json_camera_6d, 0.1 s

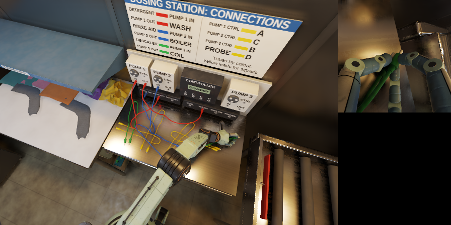R 420 162 1024, 88 10 46, 36 49 -79, 12, tips 0 -14 146, 12 7 146, -12 7 146. Base. Camera 1909, -2 -48 -88
{"arm": {"position": [0.420, 0.162, 1.024], "rotation": [0.304, -0.864, -0.402, 0.358, 0.495, -0.792], "gripper": 0.012, "thumb": [0.000, -0.014, 0.146], "index": [0.012, 0.007, 0.146], "middle": [-0.012, 0.007, 0.146]}, "base": [0.000, 0.000, 0.000]}

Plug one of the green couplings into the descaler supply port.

{"arm": {"position": [0.419, 0.159, 1.017], "rotation": [0.305, -0.862, -0.405, 0.359, 0.498, -0.789], "gripper": 0.000, "thumb": [0.000, -0.009, 0.144], "index": [0.005, 0.003, 0.142], "middle": [-0.006, 0.003, 0.143]}, "base": [0.000, 0.000, 0.000]}
